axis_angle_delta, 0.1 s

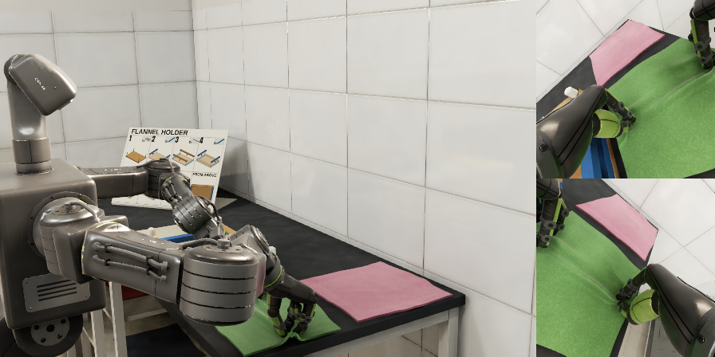R 408 -242 18, -1 7 -100, 100 7 -1, 3, tips 16 37 122, 24 50 126, 6 59 123, -10 43 56, -22 42 51. L 414 -61 17, -2 -7 -100, -99 11 1, 6, tips 15 -42 125, 24 -47 125, 6 -79 125, -10 -40 65, -21 -39 59. Base. Camera -138 -1168 549, 47 85 -21, 87 -49 -3

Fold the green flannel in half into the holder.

right position: -0.1 -0.1 -0.3; rotation: -0.23 0.96 -0.18 0.4; gripper: 0.0; thumb: 0.4 3.2 -1.5; index: -0.7 -2.1 -1.0; middle: -0.1 -1.0 -0.4; ring: 0.0 0.0 0.0; little: 0.0 0.0 0.0
left position: 0.0 0.0 -0.3; rotation: 0.09 0.99 -0.13 0.6; gripper: 0.0; thumb: 0.5 -3.7 -1.9; index: -0.6 1.7 -0.8; middle: -0.1 2.1 -0.6; ring: 0.0 0.0 -0.2; little: 0.1 0.0 -0.2
base: 0.0 0.0 0.0
